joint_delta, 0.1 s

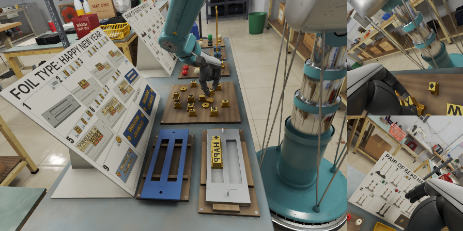R joints 42 8 -35 118 8 -114 38, 464 -89 320, 0 0 -100, 100 0 0, 96, tips 15 -12 123, 21 106 124, 4 106 125. L joints 67 48 -111 84 123 -48 -106, 334 232 48, 0 0 -100, 45 89 0, 6, tips 15 -32 124, 15 -61 126, 7 -45 65. Torso joints 425. Base. Camera 170 821 379, 38 -73 -56, -92 -38 -13

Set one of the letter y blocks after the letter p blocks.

L495522502516500519515494t500494499i501506498m500500500 B500500500
